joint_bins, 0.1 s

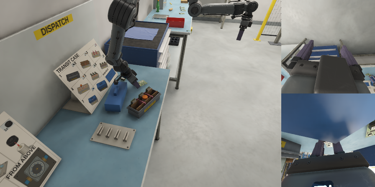R joints 1 59 -117 82 38 3 26, -35 -333 19, 21 46 -87, -91 41 0, 30. L joints 7 3 13 93 9 -101 -21, 461 363 211, 0 0 -100, 0 -100 0, 94. Torso joints 732. Base. Camera 461 -1116 708, -39 66 -64, 86 50 -1

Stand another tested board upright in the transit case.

129 132 127 134 128 127 126 67 128 128 128 128 128 128 128 255 128 128 128 128
